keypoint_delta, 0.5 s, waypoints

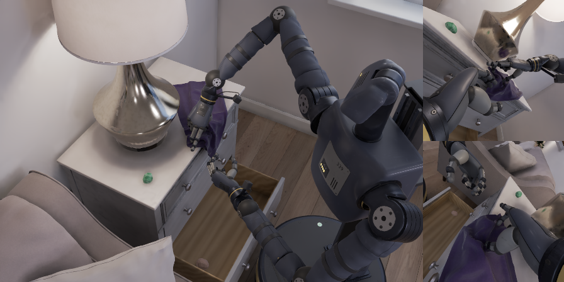R -29 1254 1140, -8 99 10, -45 6 -89, 78, tips 13 21 125, 26 140 101, 4 88 123, -10 40 66, -22 39 59. L 57 1258 1021, 14 3 99, 99 7 -14, 44, tips 15 -17 124, 24 -77 125, 6 -76 125, -10 -41 66, -22 -39 60. Camera 2007, 1 75 66, 100 -1 0

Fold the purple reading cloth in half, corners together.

R501497502501499499506501507t500498500i500501500m501498501r500500500l500500500 L499501500505500500496499501t500501500m500500500r500501500l500500500
